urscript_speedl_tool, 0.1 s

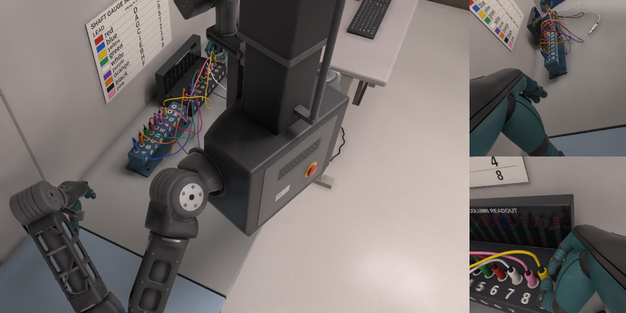R -46 1065 1436, -21 75 -63, -91 10 41, 2, tips 18 34 107, 18 57 108, 6 45 63, -10 43 56. L -352 920 591, 0 100 -1, -10 0 -99, 96, tips 15 12 123, 21 -106 124, 4 -106 125, -13 -107 122. Base. Camera 1148, 3 76 65, 100 -3 0

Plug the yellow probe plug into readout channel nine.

speedl(in_tool([0.013, -0.003, -0.013, 0.00, 0.00, 0.00]), a=5) # right
rq_move(255) # right
set_thumb([0.000, 0.000, 0.000]) # right
set_index([0.000, 0.000, 0.000]) # right
set_middle([0.000, 0.000, 0.000]) # right
set_ring([0.000, 0.000, 0.000]) # right
speedl(in_tool([0.000, 0.000, 0.000, 0.00, 0.00, 0.00]), a=5) # left
rq_move(0) # left
set_thumb([0.000, 0.000, 0.000]) # left
set_index([0.000, 0.000, 0.000]) # left
set_middle([0.000, 0.000, 0.000]) # left
set_ring([0.000, 0.000, 0.000]) # left
set_base([0.000, 0.000, 0.00])
